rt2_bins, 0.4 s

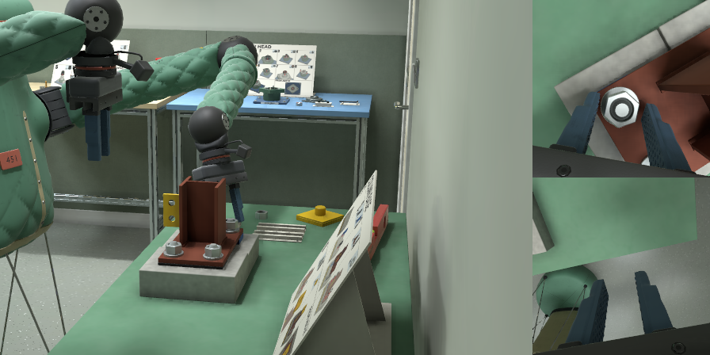R 658 -520 335, 0 0 -100, 14 -99 0, 28. L 723 -78 99, 31 -21 -93, -56 -83 0, 43. Camera 1267 -1611 602, -28 93 -24, 96 29 2

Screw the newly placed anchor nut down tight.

0 128 128 128 128 128 128 190 128 128 127 128 128 129 172
